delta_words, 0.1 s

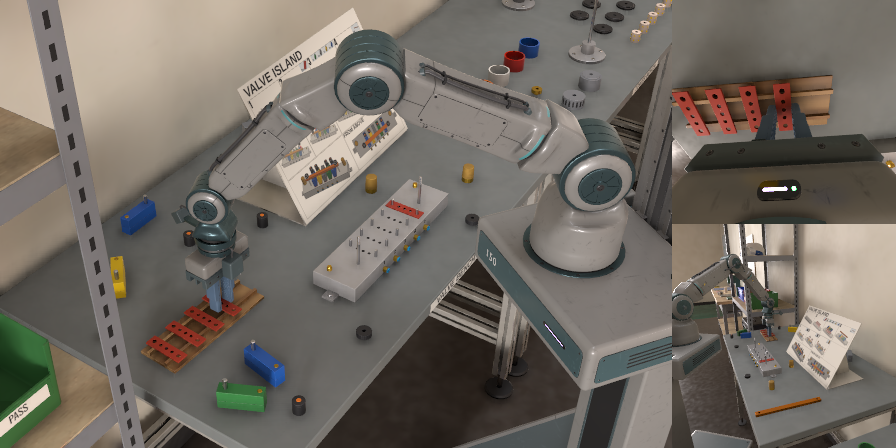R -201 1120 1219, 0 100 0, 59 0 81, 21. Base. Camera 1148, 0 62 79, 100 0 0

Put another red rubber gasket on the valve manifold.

R right 1 up 4 away 1 close 21 B500500500
